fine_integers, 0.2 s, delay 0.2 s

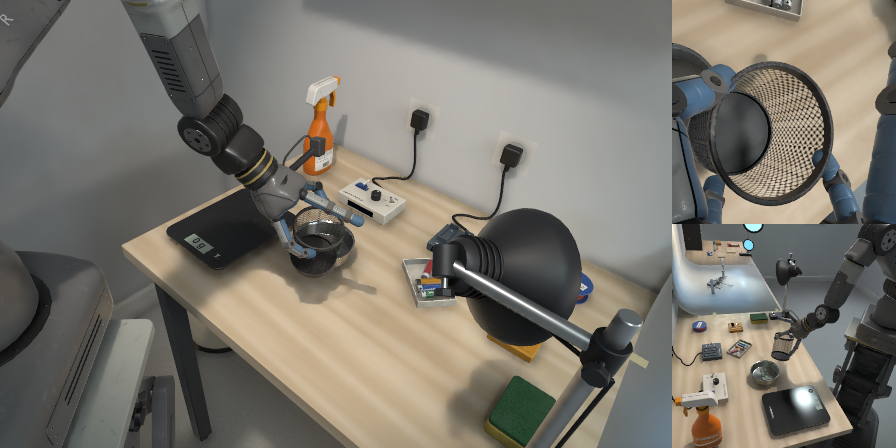R 263 -354 903, -7 -65 -76, -87 40 -27, 71, tips 0 -46 123, 84 0 118, 0 38 122, -76 0 122. Camera -284 -302 1357, 78 -11 -62, -9 -99 7
26295,-35377,90326,13019,-22649,7860,7070,0,-4618,12266,8392,0,11826,0,3792,12246,-7594,0,12152

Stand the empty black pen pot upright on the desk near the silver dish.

23238,-30495,87325,13769,-19553,7326,5565,0,-1235,11230,8443,0,11817,0,-706,9847,-7597,0,12135
